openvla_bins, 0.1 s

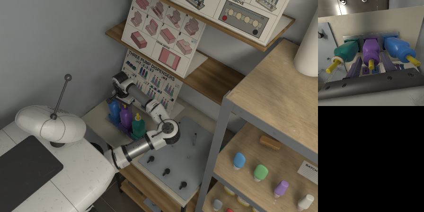R -181 13 1592, 1 62 78, -83 -44 36, 54. Base. Camera 1423, -1 -63 -78

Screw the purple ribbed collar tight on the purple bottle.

128 128 128 128 104 98 126 128 128 128
